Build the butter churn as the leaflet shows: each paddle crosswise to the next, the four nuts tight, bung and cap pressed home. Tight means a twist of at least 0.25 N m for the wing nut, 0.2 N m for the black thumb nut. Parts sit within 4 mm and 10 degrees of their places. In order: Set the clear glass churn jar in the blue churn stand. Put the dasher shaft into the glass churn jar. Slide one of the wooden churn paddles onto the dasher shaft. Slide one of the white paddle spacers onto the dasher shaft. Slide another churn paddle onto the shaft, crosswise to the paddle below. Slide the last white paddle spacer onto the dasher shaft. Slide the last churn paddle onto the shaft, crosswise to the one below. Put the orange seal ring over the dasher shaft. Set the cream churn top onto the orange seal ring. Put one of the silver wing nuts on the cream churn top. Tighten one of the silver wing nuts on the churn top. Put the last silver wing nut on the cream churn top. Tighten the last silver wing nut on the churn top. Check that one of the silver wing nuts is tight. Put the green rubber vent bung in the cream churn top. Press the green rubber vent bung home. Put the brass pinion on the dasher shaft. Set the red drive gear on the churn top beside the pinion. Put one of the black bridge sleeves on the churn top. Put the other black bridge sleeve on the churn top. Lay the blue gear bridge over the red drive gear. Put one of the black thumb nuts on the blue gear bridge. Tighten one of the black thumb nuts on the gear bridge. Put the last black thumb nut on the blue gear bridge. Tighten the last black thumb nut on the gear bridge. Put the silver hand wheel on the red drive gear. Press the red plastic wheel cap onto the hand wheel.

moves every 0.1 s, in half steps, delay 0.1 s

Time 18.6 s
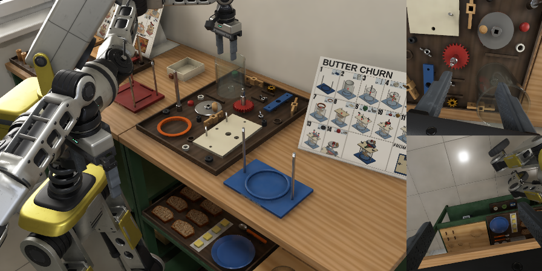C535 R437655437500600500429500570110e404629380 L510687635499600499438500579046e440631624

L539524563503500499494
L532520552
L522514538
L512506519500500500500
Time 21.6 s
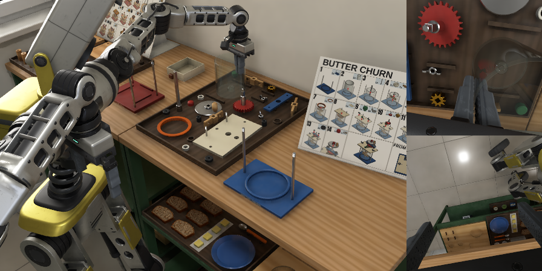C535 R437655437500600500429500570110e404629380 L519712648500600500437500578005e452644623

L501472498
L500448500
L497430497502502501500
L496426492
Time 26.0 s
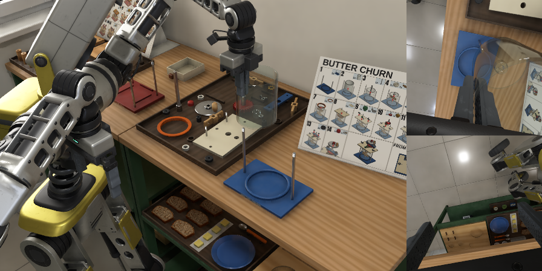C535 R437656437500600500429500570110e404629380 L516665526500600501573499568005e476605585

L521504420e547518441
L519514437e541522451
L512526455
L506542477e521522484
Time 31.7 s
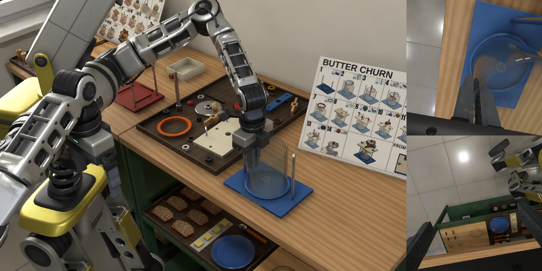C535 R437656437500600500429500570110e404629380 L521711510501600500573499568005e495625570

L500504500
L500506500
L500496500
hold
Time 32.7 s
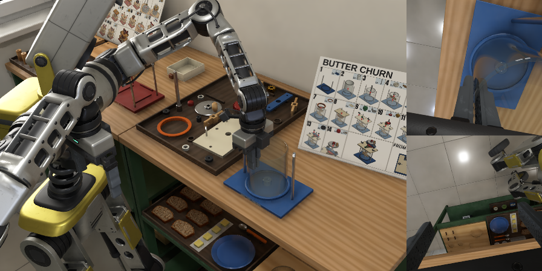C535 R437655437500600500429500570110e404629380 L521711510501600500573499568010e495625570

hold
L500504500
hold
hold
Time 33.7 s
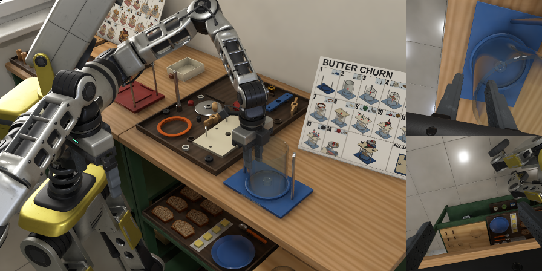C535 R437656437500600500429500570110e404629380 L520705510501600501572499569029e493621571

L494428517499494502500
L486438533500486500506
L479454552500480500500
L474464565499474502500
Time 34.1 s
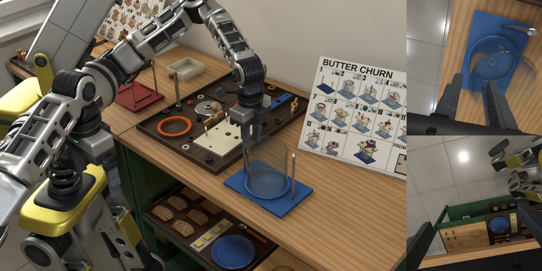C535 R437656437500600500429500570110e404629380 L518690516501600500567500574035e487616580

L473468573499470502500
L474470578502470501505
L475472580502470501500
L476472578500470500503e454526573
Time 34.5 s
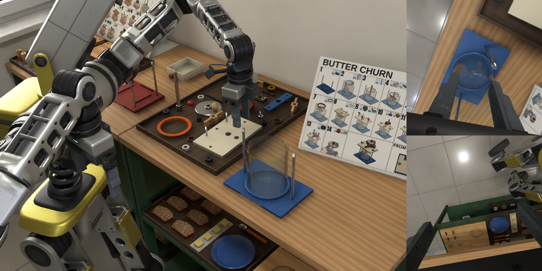C535 R437656437500600500429500570110e404629380 L512683532500600500549500587040e477616597

L476474577500470500500
L476474577502470501503
L475474580502470501500
L476474585502470501503
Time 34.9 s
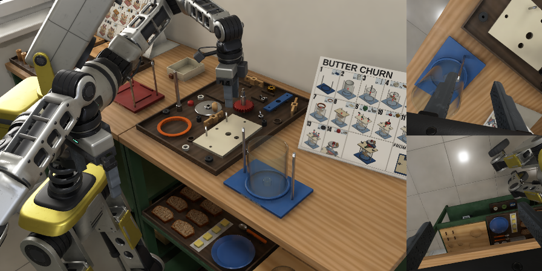C535 R437656437500600500429500570110e404629379 L507677549501600499528501596046e466626612

L474476582502470501500
L473478573502472501500
L482488544501484503500
L495496515e492502504
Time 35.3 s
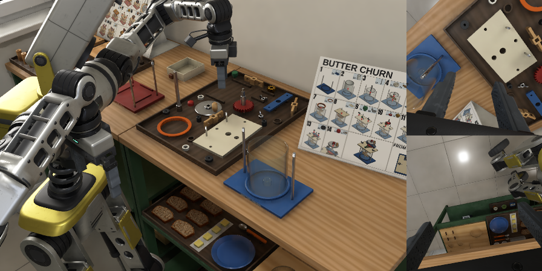C535 R437656437500600500429500570110e404629379 L501672566501600499508501600049e458640620

Le492476499
Le490472498
Le488470498
Le485464499
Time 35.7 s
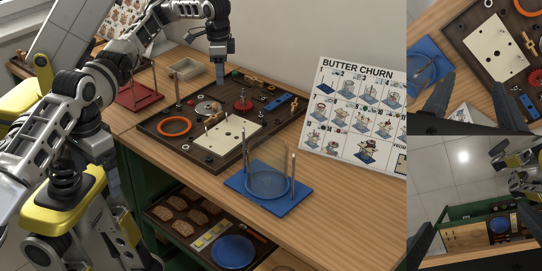C535 R437656437500600500429500570110e404629380 L501672566500600500507500600049e456635620

Le482458496
Le479452492
Le478448490
Le478442485
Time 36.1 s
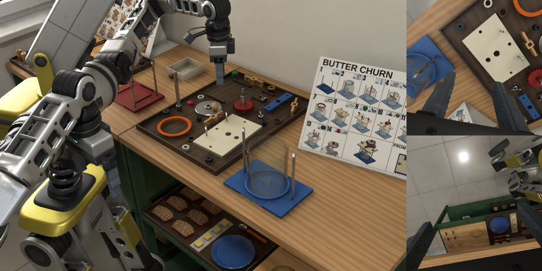C535 R437656437500600500429500570110e404629380 L501672566500600500507500600049e452624618

L500500500500498500505e475440480
L489498519501490498500e464464493
L474494548501480498500
L461502567500474500500e428512523
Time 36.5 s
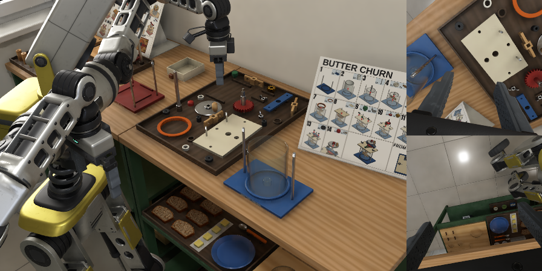C535 R437656437500600500429500570110e404629380 L500671569500600500501500600054e443617618

L455514571499472502500
L452520568500472500500
L452522568502472501500
L452522568502472501504
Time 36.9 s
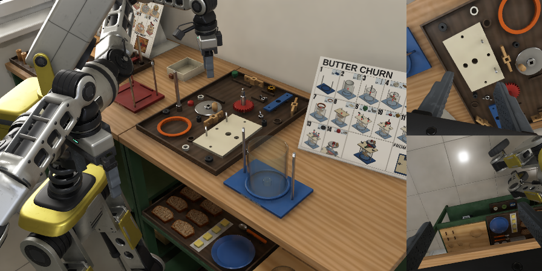C535 R437656437500600500429500570110e404629380 L490675585501600499480501598054e424617620

L450522567502472501503
L448522566502470501500e425506490
L449522564500472500500e430536500
L448522566499472502500e434558506
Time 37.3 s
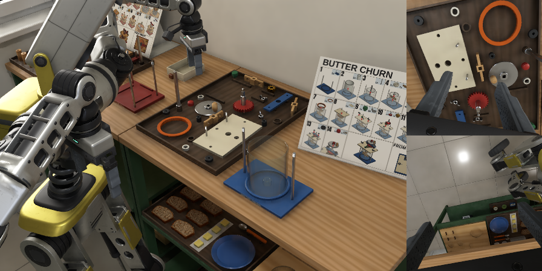C535 R437655437500600500429500570110e404629380 L479680600501600500459500591057e407620618

L450522567501472503500e438568505
L450520567502472501500e444552497
L452518568502472501503e449530488
L459518560502474501500e461522486
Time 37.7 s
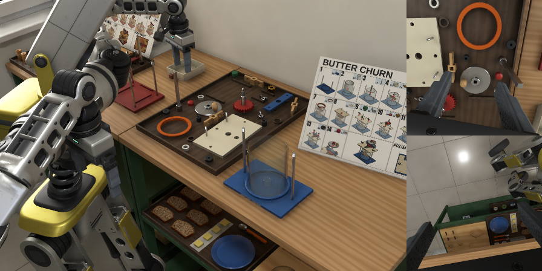C535 R437655437500600500429500570110e404628380 L467685615501600499440501580057e394631617

L466518545502480501500
L479510529500490500500
L491504512500496500500
hold
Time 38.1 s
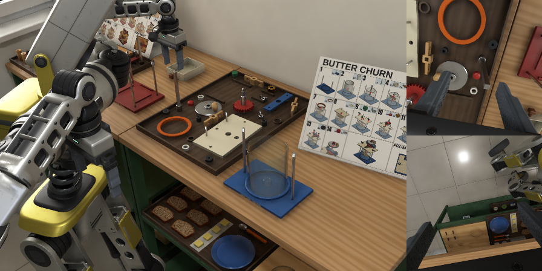C535 R437655437500600500429500570110e404629380 L461688623501600499431501572060e389633615

hold
L500500500502500501492
L498510510
L499524521500496500487
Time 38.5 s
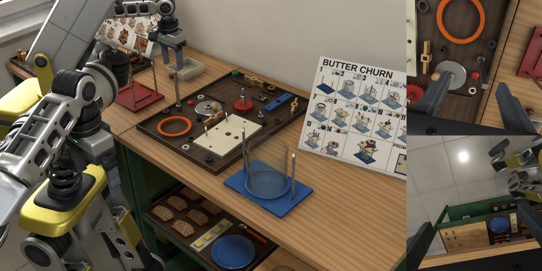C535 R437655437500600500429500570110e404629380 L461688623500600500431500572052e389633615

L497536526498494499500
L495544526500494500496
L495542519
L497538514500498500495
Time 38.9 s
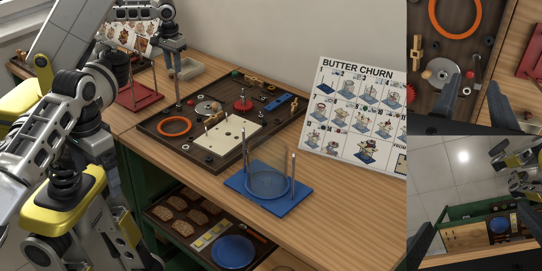C535 R437655437500600500429500570110e404629380 L460697629500600500428500569035e389635616

L500536506
L501534503
L501526498e502514505
L499518497
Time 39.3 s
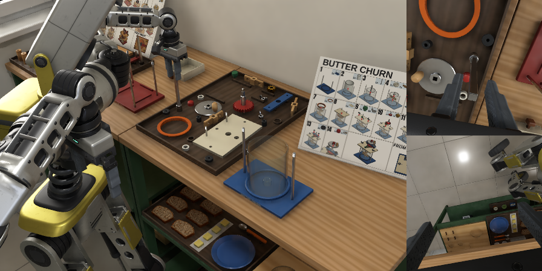C535 R437655437500600500429500570110e404629380 L460704630500600500427500569030e390638617

L499512497
L500504500500500500503
hold
L500498500500500500495
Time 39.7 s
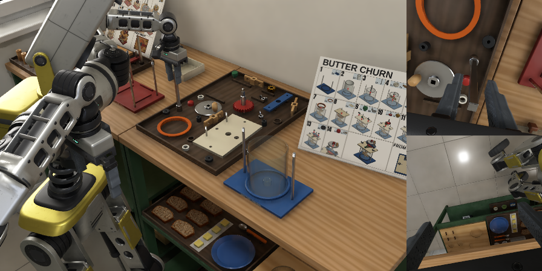C535 R437656437500600500429500570110e404628379 L460706630500600500427500569033e390638617

L500500500
hold
hold
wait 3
L500500500500500500472
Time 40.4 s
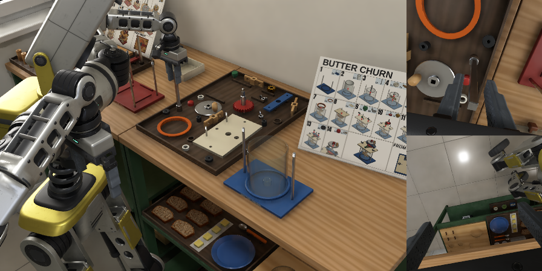C535 R437655437500600500429500570110e404628379 L460706630500600500427500569028e390638617

hold
hold
hold
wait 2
L500490500
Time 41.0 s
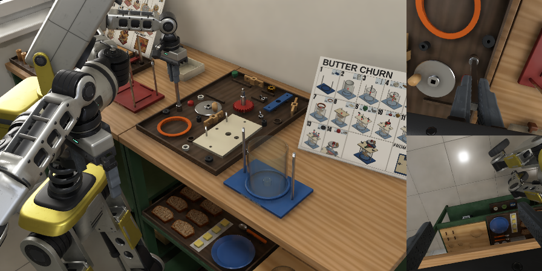C535 R437655437500600500429500570110e404628379 L460706630500600500427500569010e390638617

L500478500
L500466500
L501456498
L506450496
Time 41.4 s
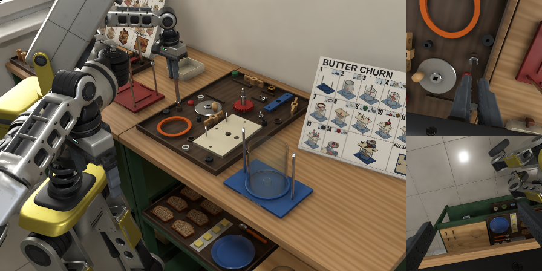C535 R437655437500600500429500570110e404628379 L460699630500600500427500569010e390636616

L512448491500502500500
L523448478500514500500
L536448464500526500500e529494513
L550452456500530500500
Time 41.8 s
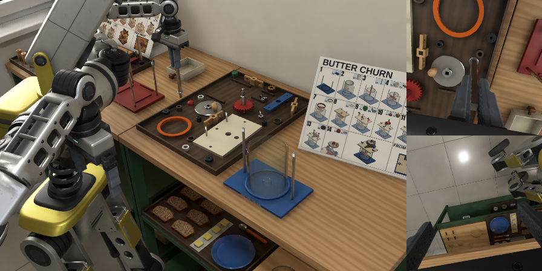C535 R437656437500600500429500570110e404629380 L465688625500600500435500576010e393633618

L558456451500530500500
L561458450500532500500
L561458450500532500500
L558460447500532500500
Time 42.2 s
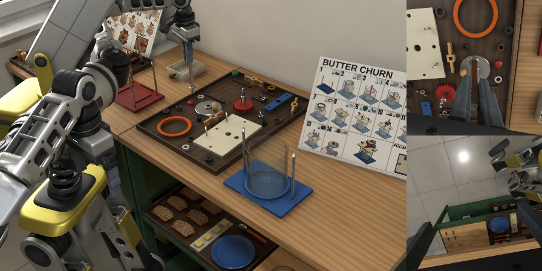C535 R437655437500600500429500570110e404629380 L478678614500600500455500589010e407631623

L555464441500532500500e576508519
L551468436500532500500e574500512
L547476430500532500500e571488503
L546482427500532500500e571484498
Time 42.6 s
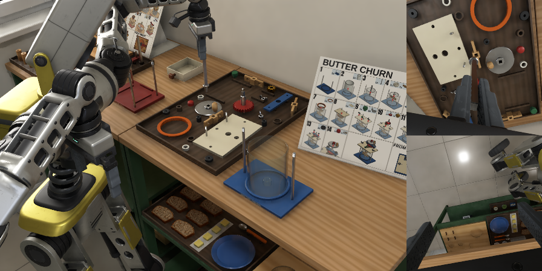C535 R437656437500600500429500570110e404629380 L490671600499600501479499598010e424631625

L546486427498532499500e574488495
L546488427498532499500e574486491
L543488428498532499500e579496488
L538488435498530499500e577514488
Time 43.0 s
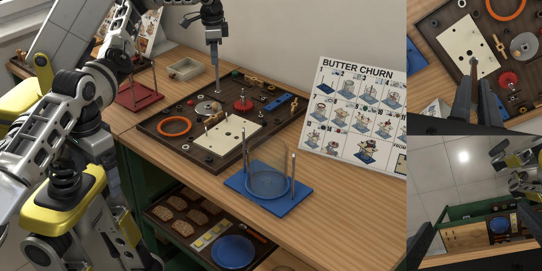C535 R437655437500600500429500570110e404628380 L500668583499600500504500600010e442629623

L534488448499524497500e557498483
L532490452501522498500e534452472
L537486439501526498500e532416454
L544484427498530499500
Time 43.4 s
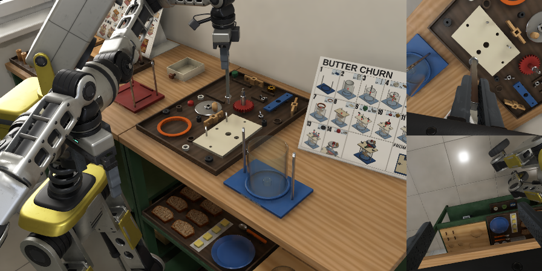C535 R437655437500600500429500570110e404629380 L507666571499600501523499597010e452620616

L550482422498532499500
L550484422499534497500
L546488421499534497500
L544492420500532500500
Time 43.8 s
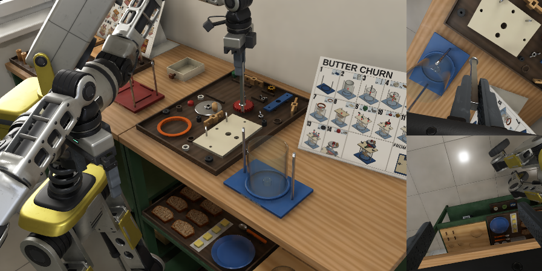C535 R437655437500600500429500570110e404629380 L518663554499600500547500589010e464607601

L539496421500528500500
L536500419499526497500e548488439
L533502421499524497500e553510447
L530504424501524498500e556524452
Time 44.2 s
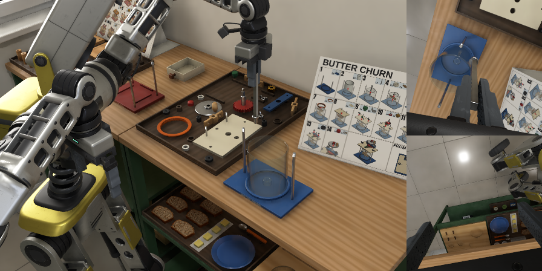C535 R437655437500600500429500570110e404629380 L525663536499600500564500577010e475605587

L524504439501520498500e545524459
L516504455498514499500
L508500477
L503498492
